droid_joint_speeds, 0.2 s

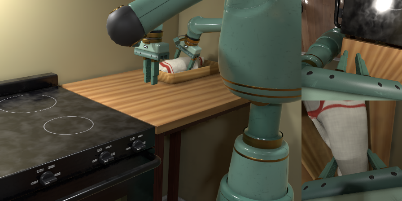R joints 38 32 -39 66 57 -76 -45, 566 -343 48, 37 -5 -93, 92 -7 38, 76. L joints 39 55 -63 131 96 -115 7, 294 224 142, 0 0 -100, 99 -15 0, 22. Torso joints 534. Base. Camera -465 1164 472, 60 -74 -31, -77 -63 2

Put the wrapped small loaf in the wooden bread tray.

[0.02, -0.04, -0.01, -0.09, 0.05, -0.03, -0.04, 0.32, 0.00, 0.00, 0.00, 0.00, 0.00, 0.00, -0.01, 0.80, 0.000, 0.000, 0.000, 0.00]
